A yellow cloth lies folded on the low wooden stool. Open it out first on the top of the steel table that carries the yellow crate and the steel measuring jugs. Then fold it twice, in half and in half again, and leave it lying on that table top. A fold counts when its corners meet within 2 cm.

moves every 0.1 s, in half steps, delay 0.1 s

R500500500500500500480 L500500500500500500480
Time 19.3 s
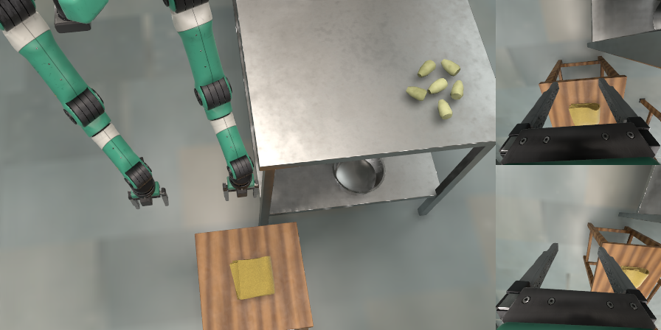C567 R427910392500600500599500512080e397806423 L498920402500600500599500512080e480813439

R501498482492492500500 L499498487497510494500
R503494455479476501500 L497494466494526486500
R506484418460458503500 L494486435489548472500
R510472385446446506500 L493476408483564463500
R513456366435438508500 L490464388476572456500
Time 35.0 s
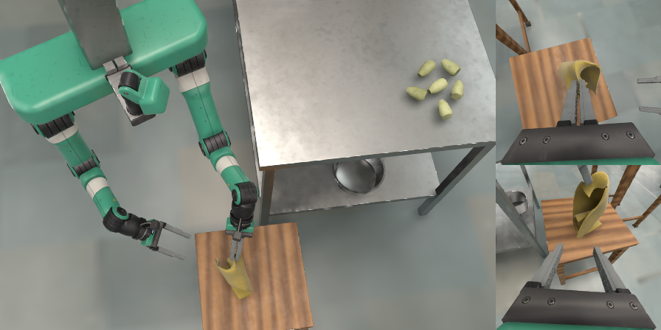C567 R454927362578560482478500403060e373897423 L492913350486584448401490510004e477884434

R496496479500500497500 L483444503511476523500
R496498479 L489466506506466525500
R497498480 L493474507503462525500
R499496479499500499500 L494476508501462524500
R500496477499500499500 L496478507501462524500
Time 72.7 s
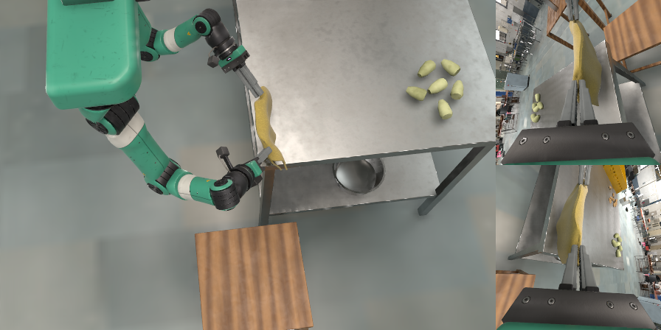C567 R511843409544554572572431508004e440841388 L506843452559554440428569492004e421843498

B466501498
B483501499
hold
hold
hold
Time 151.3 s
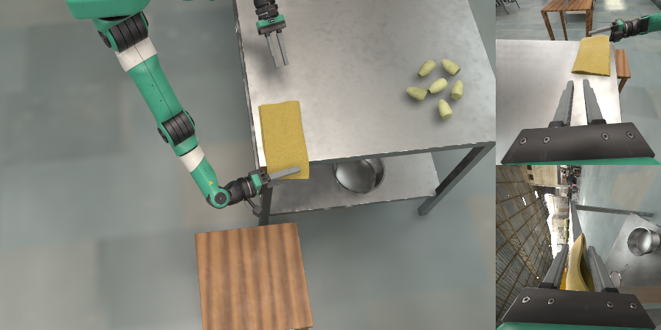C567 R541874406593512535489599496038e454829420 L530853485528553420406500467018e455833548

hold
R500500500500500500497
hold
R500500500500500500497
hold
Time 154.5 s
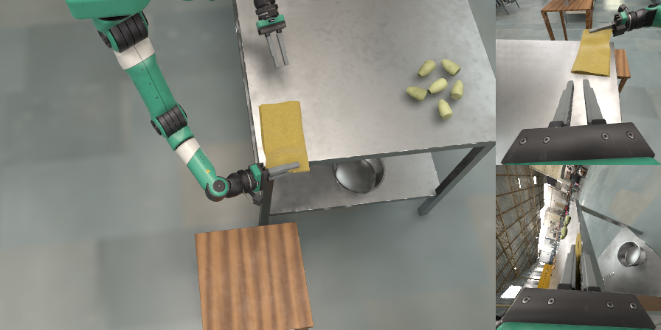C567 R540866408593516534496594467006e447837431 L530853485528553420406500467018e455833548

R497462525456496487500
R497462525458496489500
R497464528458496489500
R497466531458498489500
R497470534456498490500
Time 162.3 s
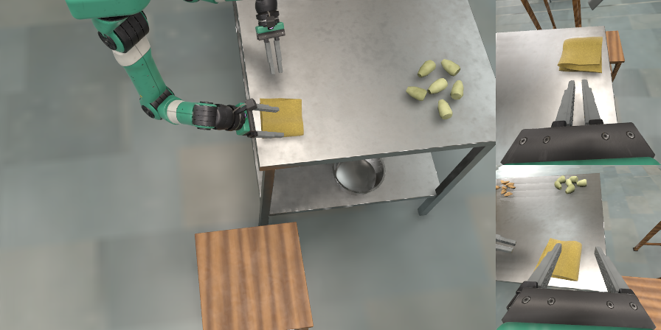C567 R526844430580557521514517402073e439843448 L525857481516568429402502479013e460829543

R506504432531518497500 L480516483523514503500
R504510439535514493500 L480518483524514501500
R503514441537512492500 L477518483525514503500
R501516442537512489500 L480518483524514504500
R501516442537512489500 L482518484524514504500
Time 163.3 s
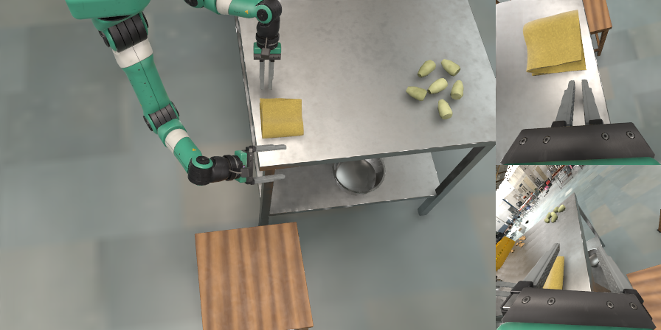C567 R529849402589537528497564423074e442839434 L517867473500590456400500501013e466818529

R501506482511504497500 L499526493
R500504489
hold
hold
hold
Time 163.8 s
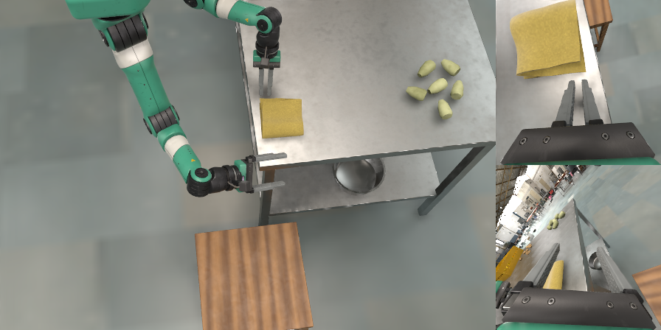C567 R529850398590533528496571430074e442838431 L517872472499591459400500502013e466817527

L501500493
L501500487
L503498480
L501498476
L503492475497500500500
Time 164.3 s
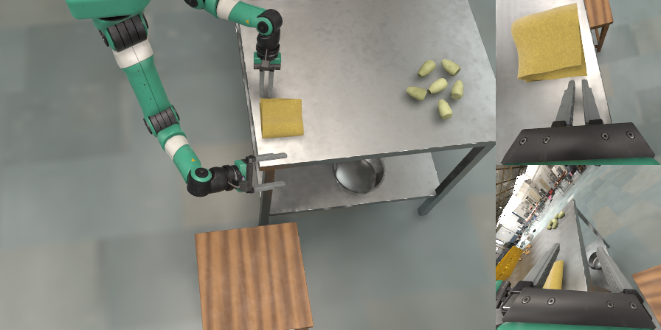C567 R529850398590533528496571429074e442838431 L517872469499591459400500502013e467815526

L503486475494498500500
L503478477486496500500
L504474479480496500500
L504472479472494500500
L503472480467492501500
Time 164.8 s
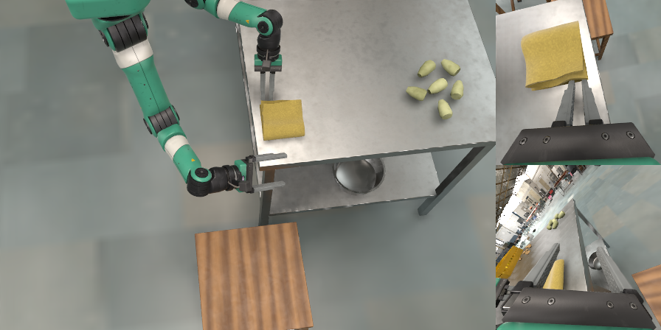C567 R529850398590533528496571429074e442838431 L518868464500587451400500500013e467814525

L501474482469492500500
L503480486475494500500
L501486490482496499500
L501490493486498500500
hold
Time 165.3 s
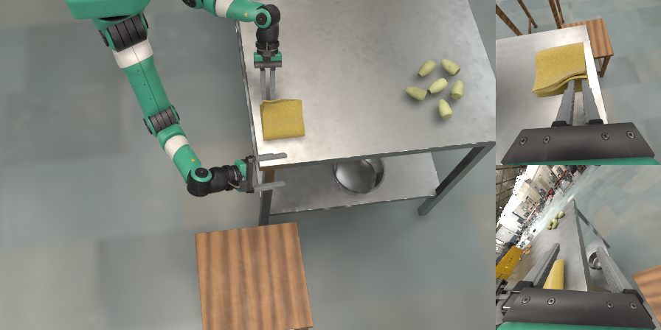C567 R529850398590533528496571429074e442838431 L519863460504575434400500495013e464820530

L501498499
hold
hold
hold
L507498493493494499500
L516496484484490499500
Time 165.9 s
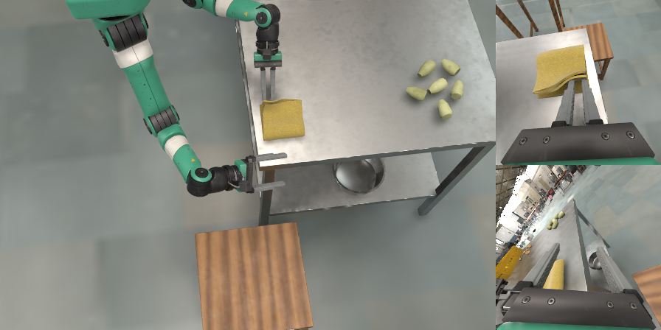C567 R529850398590533528496571429074e442838431 L519862460503574433400500495013e465820530

L524494476476486499500
L531490472472482497500
L537484469470478496500
L537480469473476496500
L531480472479478496500
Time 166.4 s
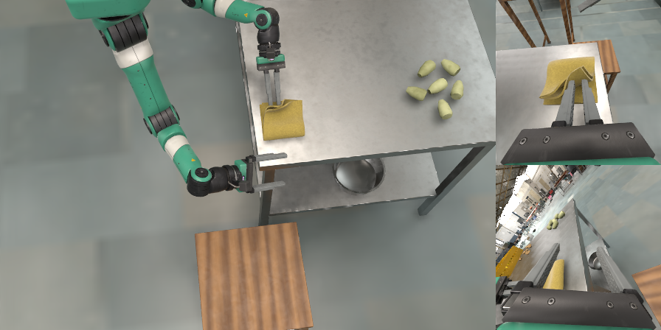C567 R529850398590533528496571429074e442838431 L525861455513562422401500484013e464822532

L525482477482482496500
L518486482487488496500
L514492489492492497500
L507496493
L503498497
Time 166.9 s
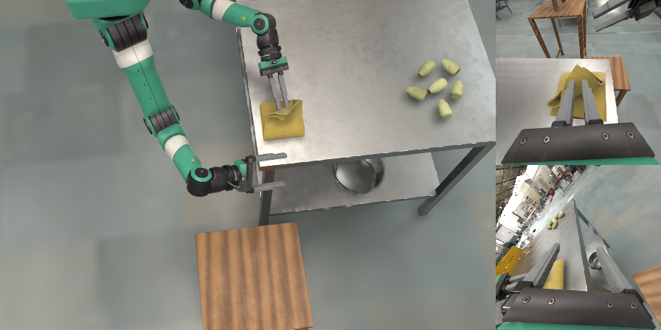C567 R529850398590533528496571429074e442838431 L530857450524551417404500472013e462822531

hold
hold
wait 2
L499506504496500499500
L497514508493502499500
L497524514489502497500
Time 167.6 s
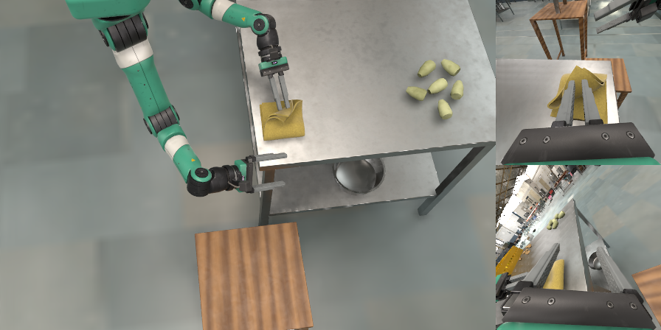C567 R529850398590533528496571429074e442838431 L530857450525550417404500471013e462823531

L497528517487504496500
L499530518484506496500
L499530516484508496500
L501528513486506497500
L501522510489504497500
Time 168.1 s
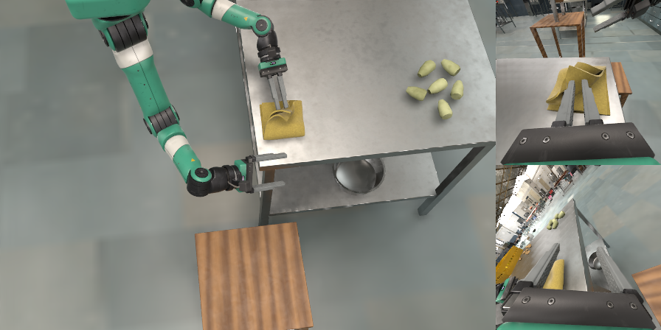C567 R529850398590533528496571429074e442838431 L530863453523540411403500475013e463824534

L503516508493504499500
L501512507496502499500
hold
hold
hold
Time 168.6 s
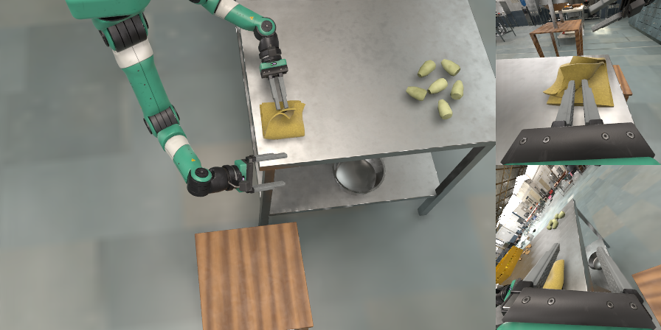C567 R529850398590533528496571429074e442838431 L530866455522534409403500477013e466820535

hold
hold
hold
L493492507504504501500
L487486516511506503500
L486482528521508504500
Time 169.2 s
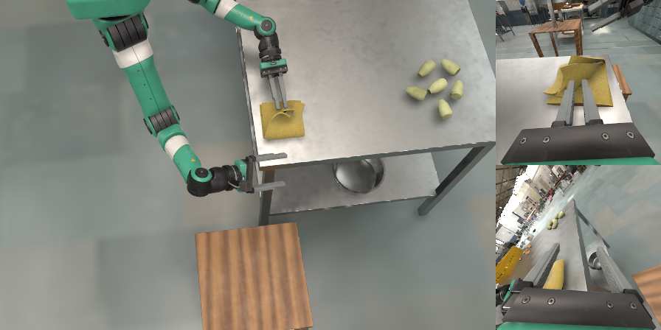C567 R529850398590533528496571429074e442838431 L529866456520536409402500478013e466821535

L487484535528508506500
L493486541534508506500
L497490542537506506500
L497492542537506506500
L499492541537506506500
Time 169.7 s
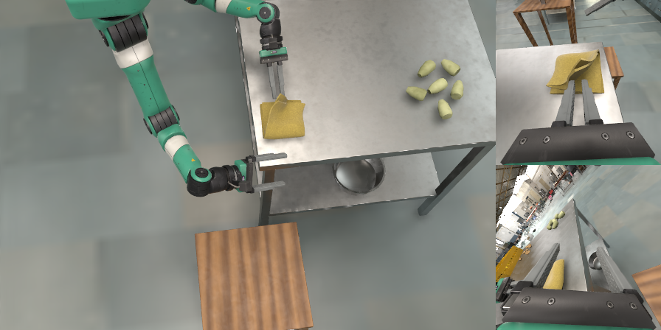C567 R529850398590533528496571429074e442838431 L527863464514557419401500484013e463825538

L499494535533506504500
L500494528525506503500
L497496520517504503500
L497496514513502501500
hold
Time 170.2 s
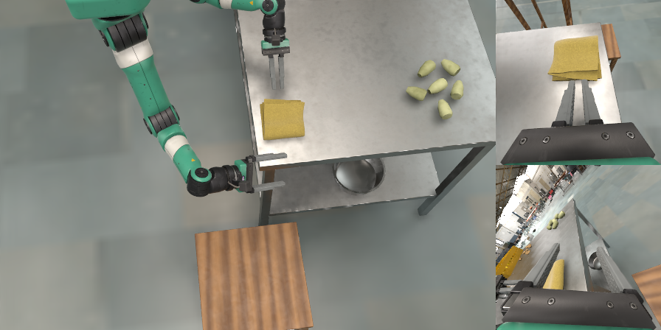C567 R529850398590533528496571429074e442838431 L527861471509572432401500487013e466821536

L500500503
L500500500501500501500
hold
L500500500
L500502500500500500533
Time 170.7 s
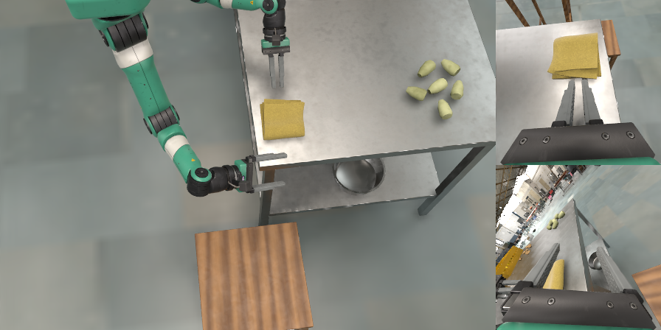C567 R529850398590533528496571429074e442838431 L527861472508574434401500487013e466821536

L503508503507500499500
L506516506514500500500
L508524506523500497500
L508528506528500497500
L507534504527500499500
